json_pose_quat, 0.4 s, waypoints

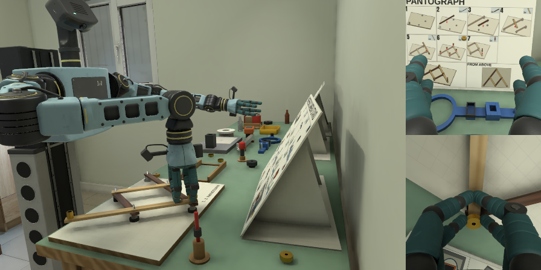R 498 -259 44, 0 0 -100, -48 88 0, 0, tips 19 -5 131, 19 5 131, -19 16 130, -19 -15 130. L 645 463 166, 98 -14 -12, -14 -99 0, 112, tips 19 66 131, 19 -66 131, -19 -66 131, -19 66 131. Base. Camera 701 -894 326, -22 95 -20, 98 21 -5
{"right": {"position": [0.498, -0.259, 0.044], "rotation": [0.000, 0.246, -0.969, 0.002], "gripper": 0.000, "thumb": [0.019, -0.005, 0.131], "index": [0.019, 0.005, 0.131], "middle": [-0.019, 0.016, 0.130], "ring": [-0.019, -0.015, 0.130]}, "left": {"position": [0.645, 0.463, 0.166], "rotation": [0.047, 0.748, -0.052, 0.660], "gripper": 0.112, "thumb": [0.019, 0.066, 0.131], "index": [0.019, -0.066, 0.131], "middle": [-0.019, -0.066, 0.131], "ring": [-0.019, 0.066, 0.131]}, "base": [0.000, 0.000, 0.000]}

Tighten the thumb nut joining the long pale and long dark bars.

{"right": {"position": [0.496, -0.248, 0.043], "rotation": [0.002, -0.046, -0.999, -0.001], "thumb": [0.019, 0.010, 0.123], "index": [0.019, -0.017, 0.117], "middle": [-0.019, -0.006, 0.120], "ring": [-0.019, 0.006, 0.120]}, "left": {"position": [0.646, 0.463, 0.165]}}
